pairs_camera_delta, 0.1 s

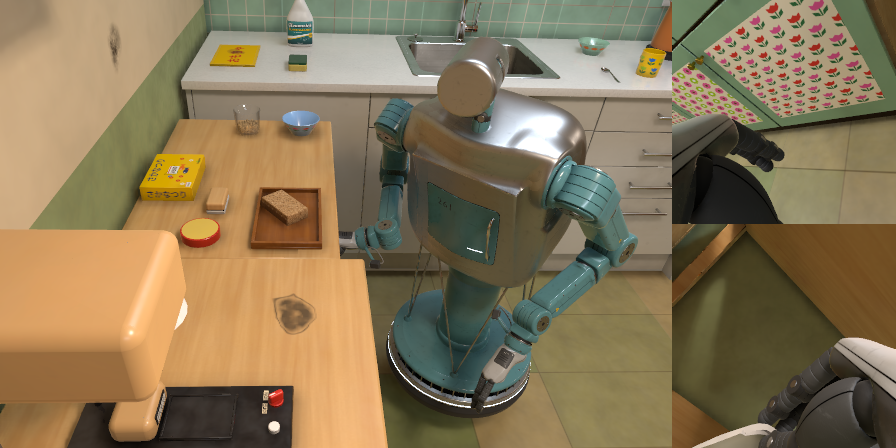R -56 103 1475, -58 63 52, -80 -53 -27, 3, tips 13 34 125, 25 51 126, 6 52 125. L 381 419 1288, -3 82 58, 68 -40 61, 96, tips 15 12 123, 21 -106 124, 4 -106 125. Camera 1519, 3 -82 -58

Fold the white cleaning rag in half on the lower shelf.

R: position x=+0 y=+0 z=+0 grip=-3 thumb thumb_x=+3 thumb_y=+16 thumb_z=-5 index index_x=-2 index_y=-8 index_z=-3 middle middle_x=-1 middle_y=-6 middle_z=-3
